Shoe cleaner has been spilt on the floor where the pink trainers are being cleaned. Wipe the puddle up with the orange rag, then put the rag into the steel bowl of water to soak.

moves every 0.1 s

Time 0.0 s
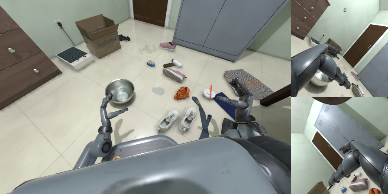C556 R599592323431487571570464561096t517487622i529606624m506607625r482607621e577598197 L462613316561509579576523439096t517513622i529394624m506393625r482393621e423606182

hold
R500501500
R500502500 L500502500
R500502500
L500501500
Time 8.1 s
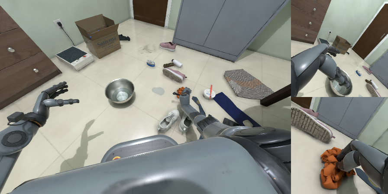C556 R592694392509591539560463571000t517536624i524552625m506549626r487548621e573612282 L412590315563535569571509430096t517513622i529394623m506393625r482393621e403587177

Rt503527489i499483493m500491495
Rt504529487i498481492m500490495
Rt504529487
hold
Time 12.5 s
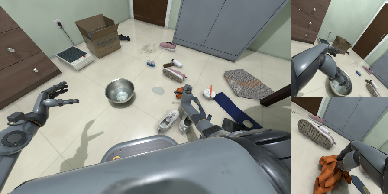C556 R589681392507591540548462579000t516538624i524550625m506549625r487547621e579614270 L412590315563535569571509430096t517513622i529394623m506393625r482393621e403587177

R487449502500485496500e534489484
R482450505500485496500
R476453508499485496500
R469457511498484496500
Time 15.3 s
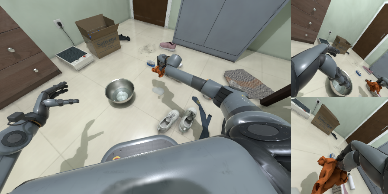C556 R527632419494593536459465584000t515538624i524550625m506549625r487547621e586584305 L412590315563535569571509430096t517513622i529394623m506393625r482393621e403587177

hold
hold
hold
hold
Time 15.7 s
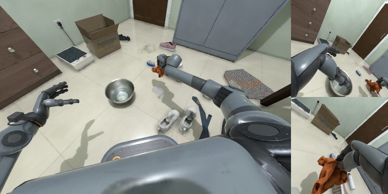C556 R527632419494593536459465584000t515538624i524550625m506549626r487547621e586584305 L412590315563535569571509430096t517513622i529394623m506393625r482393621e403587177

hold
hold
hold
hold
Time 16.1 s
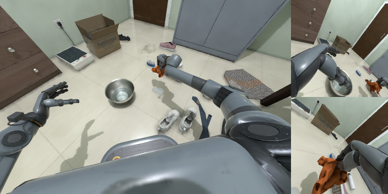C556 R527632419494593536459465584000t515538624i524550625m506549626r487547621e586584305 L412590315563535569571509430096t517513622i529394623m506393625r482393621e403587177

hold
hold
hold
hold
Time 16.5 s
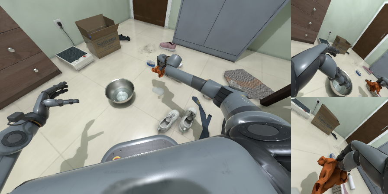C556 R527632419494593536459465584000t515538624i524550625m506549626r487547621e586584305 L412590315563535569571509430096t517513622i529394623m506393625r482393621e403587177

hold
hold
hold
hold
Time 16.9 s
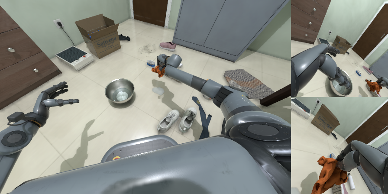C556 R527632419494593536459465584000t515538624i524550625m506550626r487547621e586584305 L412590315563535569571509430096t517513622i529394623m506393625r482393621e403587177

hold
hold
hold
hold
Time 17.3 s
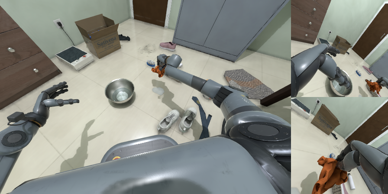C556 R527632419494593536459465584000t515538624i524550625m506550626r487547621e586584305 L412590315563535569571509430096t517513622i529394623m506393625r482393621e403587177

hold
R500504500e501504500 L500504500e500505500
R500512500e501512500 L500512500e500513500
R500520500e500519500 L500520500e501519500
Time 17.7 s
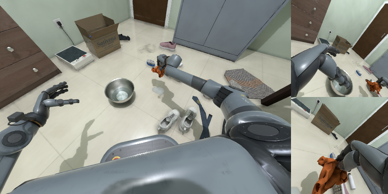C556 R524632414494593536460465584000t515538624i524550625m506550626r487547621e583585300 L408590311564535569571509430096t517513622i529394623m506393625r482393621e399588174

R500523500e499521500 L500523500e502521499
R500522500e499521500 L500522500e502521500
R500517500e501518500 L500517500e499519500
R500509500e502511501 L500509500e498512500
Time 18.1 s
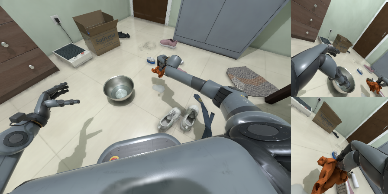C556 R534632422494593536460465585000t515538624i524550625m506550626r487547621e591584307 L417590320564535568570509430096t517513622i529394623m506393625r482393621e407587182

Le498503500
hold
hold
hold
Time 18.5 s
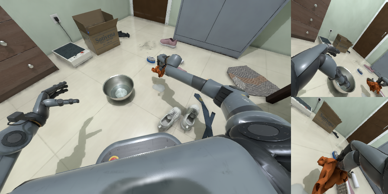C556 R529632417494593536460465584000t515538624i524550625m506550626r487547621e587584303 L413590313564535569571509430096t517513622i529394623m506393625r482393621e403588176

hold
hold
R500512498
R500526495
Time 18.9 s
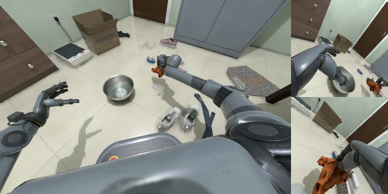C556 R529634416494593536460465584000t515538624i524550625m506550626r487547621e587585302 L413590313564535569571509430096t517513622i529394623m506393625r482393621e403588176

R501540493
R500547491
R500550490500501501500
R500548489
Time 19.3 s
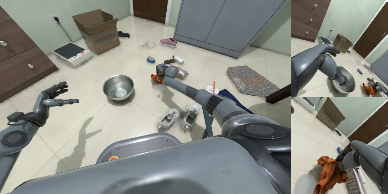C556 R529653413494593536461465585000t515538624i524550625m506550626r487547621e580596297 L413590313564535569571509430096t517513622i529394623m506393625r482393621e403588176

R499544490
R499541491
R500536494
R501532497
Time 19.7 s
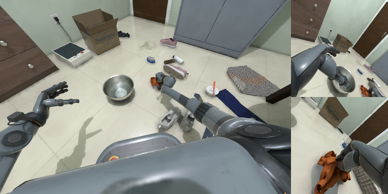C556 R529671409493593536461465585000t515538624i524550625m506550626r487547621e569604293 L413590313563535569571509430096t517513622i529394623m506393625r482393621e403588176

R502528499
R501523499
R498514499
R494506499
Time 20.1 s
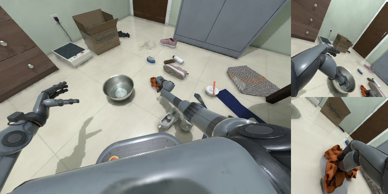C556 R529682408493593536461464585000t515538624i524550625m506550626r487547621e558605294 L413590313563535569571509430096t517513622i529394623m506393625r482393621e403588176

R491501499
R490500497
R488501495
R487501493
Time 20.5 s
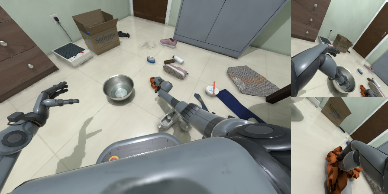C556 R525682407494593536461464585000t515538624i524550625m506550626r487547621e555607293 L413590313564535569571509430096t517513622i529394623m506393625r482393621e403588176

R490501489
R497501487
R508501490
R517501495
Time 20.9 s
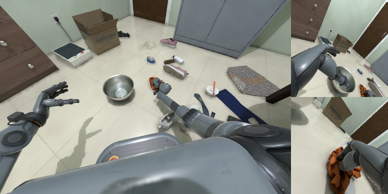C556 R523682403494593536461464585000t515538624i524550625m506550626r487547621e558610288 L413590313564535569571509430096t517513622i529394623m506393625r482393621e403588176

R522502499
R523502501
R523501504
R523501507
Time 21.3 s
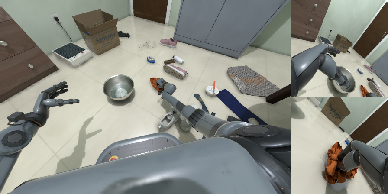C556 R533682403493593536461464585000t515538624i524550625m506550626r487547621e565609288 L413590314564535569571509430096t517513622i529394623m506393625r482393621e403588176

R521501510
R516502512
R504502512 L499500500
R490502510
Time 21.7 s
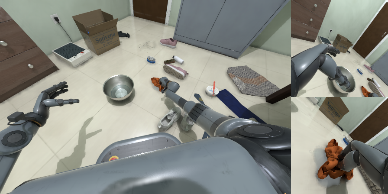C556 R539682408494593536461464585000t515538624i524550625m506550626r487547621e564605294 L413590314564535569571509430096t517513622i529394623m506393625r482393621e403588176

R481502506 L500500500
R476501501
R475501496
R475501494
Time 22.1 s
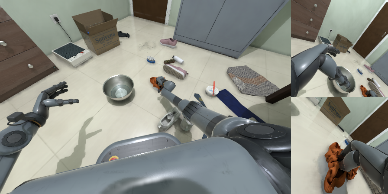C556 R530682409494593536461465585000t515538624i524550625m506550626r487547621e557605295 L413590313563535569571509430096t517513622i529394623m506393625r482393621e403588176

R478501491
R480500488
R488500486
R497500485
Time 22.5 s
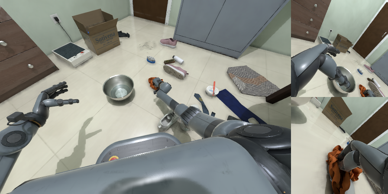C556 R523682404494593536461465585000t515538624i524550625m506550626r487547621e556609289 L413590313563535569571509430096t517513622i529394623m506393625r482393621e403588176

R509500489
R517500495
R521500499 L500500500
R521500500
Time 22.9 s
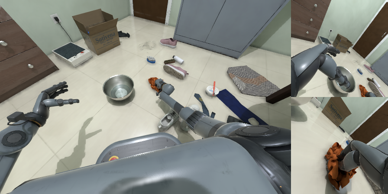C556 R529682401494593536461464585000t515538624i524550625m506550626r487547621e563611286 L413590313564535569571509430096t517513622i529394623m506393625r482393621e403588176

R521499502
R521500504
R521500507
R518500510
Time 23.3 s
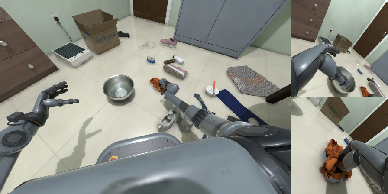C556 R538682403494593536461464585000t515538624i524550625m506550626r487547621e569608288 L413590313564535569571509430096t517513622i529394623m506393625r482393621e403588176

R505499511
R491500510
R481500505
R479500500
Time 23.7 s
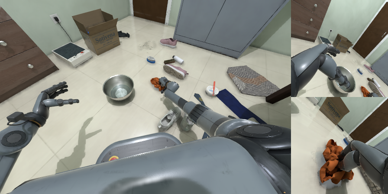C556 R536682407493593536461464585000t515538624i524550625m506550626r487547621e565606292 L413590313564535569571509430096t517513622i529394623m506393625r482393621e403588176

R478500496
R478500494
R479500492
R480500489
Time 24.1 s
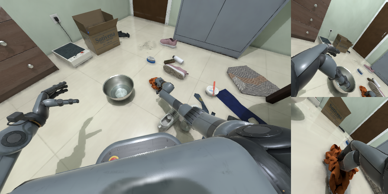C556 R527682404494593536461465585000t515538624i524550625m506550626r487547621e559609289 L413590313563535569571509430096t517513622i529394623m506393625r482393621e403588176

R485499485
R493499484
R506500487
R515500491
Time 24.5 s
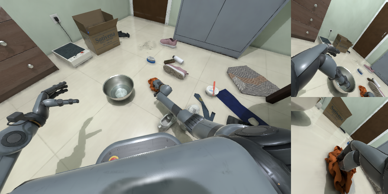C556 R524681398494593536461464585000t515538624i524550625m506550626r487547621e561613282 L413590313564535569571509430096t517513622i529394623m506393625r482393621e403588176

R512501495
R504501498
hold
hold
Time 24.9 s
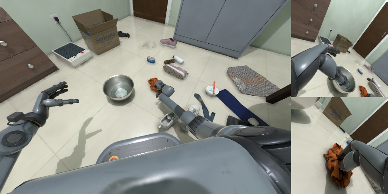C556 R527682397494593536461464585000t515538624i524550625m506550626r487547621e564614281 L413590313564535569571509430096t517513622i529394623m506393625r482393621e403588176

R510500500
R520500500
R524501500
R524501502
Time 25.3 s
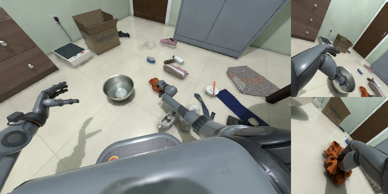C556 R534682397494593536461464585000t515538624i524550625m506550626r487547621e569612281 L413590313564535569571509430096t517513622i529394623m506393625r482393621e403588176

R523501504
R520500507
R511500512
R500500514
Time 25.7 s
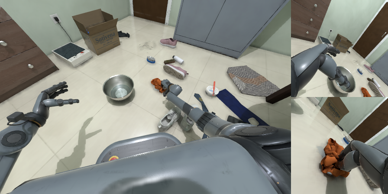C556 R542682400494593536461464585000t515538624i524550625m506550626r487547621e573609285 L413590313564535569571509430096t517513622i529394623m506393625r482393621e403588176

R488500510
R481500504
R479500498
R479500494
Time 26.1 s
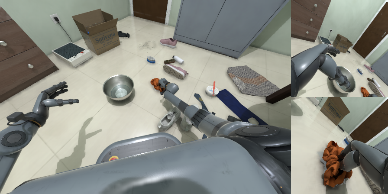C556 R535682402494593536461465585000t515538624i524550625m506550626r487547621e567609287 L413590313563535569571509430096t517513622i529394623m506393625r482393621e403588176

R480500490
R483500486
R494500484
R506499483e516505484
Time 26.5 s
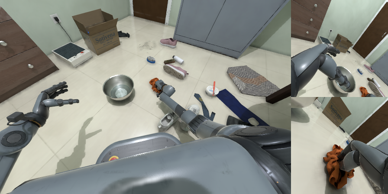C556 R529682396494593536461464585000t515538624i524550625m506550626r487547621e565613280 L413590313564535569571509430096t517513622i529394623m506393625r482393621e403588176

R515500487
R519500493
R522500499
R522500504
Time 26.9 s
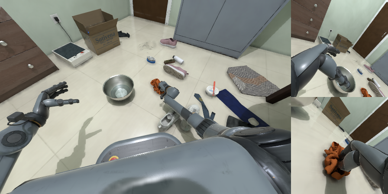C556 R537682393494593536461464585000t515538624i524550625m506550626r487547621e574613277 L413590313564535569571509430096t517513622i529394623m506393625r482393621e403588176

R519500510
R515500514
R503500514
R489499512
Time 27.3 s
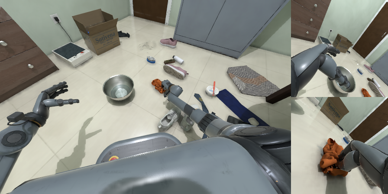C556 R542682398494593536461464585000t515538624i524550625m506550626r487547621e575610283 L413590313564535569571509430096t517513622i529394623m506393625r482393621e403588176

R481499506
R480499498
R480500492
R484501487
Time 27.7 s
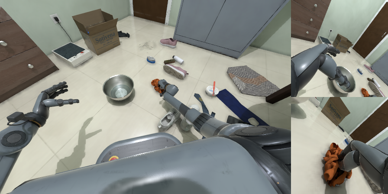C556 R534681398494593536461464585000t515538624i524550625m506550626r487547621e569612282 L413590313564535569571509430096t517513622i529394623m506393625r482393621e403588176

R494501484
R506500484
R515501489
R520502496
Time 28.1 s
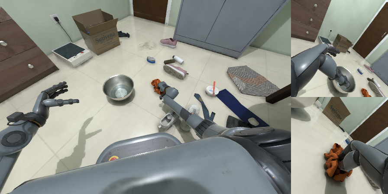C556 R535682392494593536461464585000t515538624i524550625m506550626r487547621e573614276 L413590313564535569571509430096t517513622i529394623m506393625r482393621e403588176

R521502503
R518500510
R509500515
R499499517
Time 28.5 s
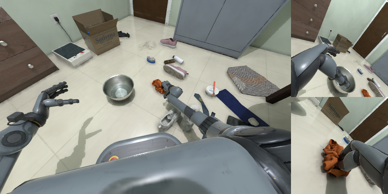C556 R542682396494593536461464585000t515538624i524550625m506550626r487547621e576611280 L413590313564535569571509430096t517513622i529394623m506393625r482393621e403588176

R493494512
R490485507
R493468504
R498453501
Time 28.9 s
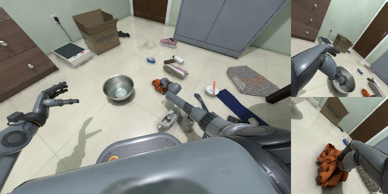C556 R539674399494593536461464585000t515538624i524550625m506550626r487547621e578608283 L413590313564535569571509430096t517513622i529394623m506393625r482393621e403588176

R500447499
R498446498
R490446497
R481448497e517482509
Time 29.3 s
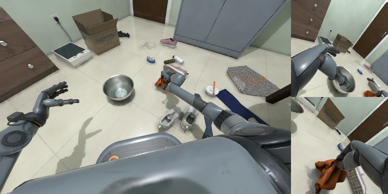C556 R537651399494593536461464585000t515538624i524550625m506550626r487547621e591601283 L413590313564535569571509430096t517513622i529394623m506393625r482393621e403588176

R476451495500501501500
R473453492500503503500
R469456491499505505500
R467459491499506505500
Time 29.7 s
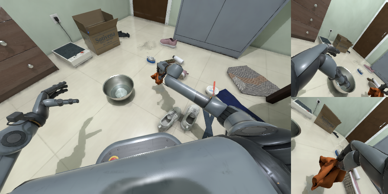C556 R525630395491593536467463587000t515538624i524550625m506550626r487547621e592598286 L413590313564535569571509430096t517513622i529394623m506393625r482393621e403588176

R464463490500505505500
R463467491500505505500
R470476494500504504500
R478484496500503502500
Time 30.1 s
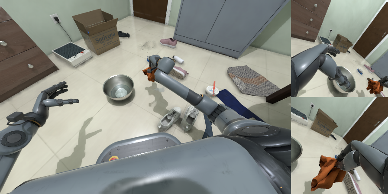C556 R510616392487592537476461589000t515538624i524550625m506550626r487547621e584601290 L413590313564535569571509430096t517513622i529394623m506393625r482393621e403587176

R489492498500502501500e494499506
hold
hold
hold
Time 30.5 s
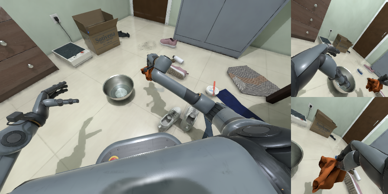C556 R507613391487592537478461589000t515538624i524550625m506550626r487547621e582600291 L413590313564535569571509430096t517513622i529394623m506393625r482393621e403587176

hold
hold
hold
hold
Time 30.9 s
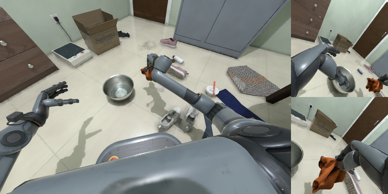C556 R507613391487592537478461589000t515538624i524550625m506550626r487547621e582600291 L413590313564535569571509430096t517513622i529394623m506393625r482393621e403587176

hold
hold
hold
hold
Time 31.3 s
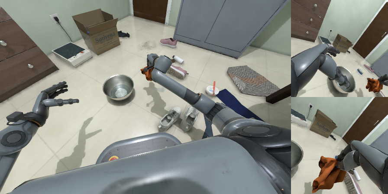C556 R507613391487592537478461589000t515538624i524550625m506550626r487547621e582600291 L413590313564535569571509430096t517513622i529394623m506393625r482393621e403587176

hold
hold
hold
hold
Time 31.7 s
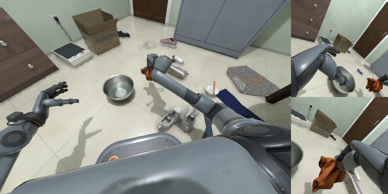C556 R507613391487592537478461589000t515538624i524550625m506550626r487547621e583600291 L413590313564535569571509430096t517513622i529394623m506393625r482393621e403587176

hold
hold
hold
hold
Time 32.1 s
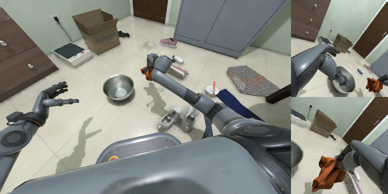C556 R507613391487592537478461589000t515538624i524550625m506550626r487547621e582600291 L413590313564535569571509430096t517513622i529394623m506393625r482393621e403587176

hold
hold
hold
hold
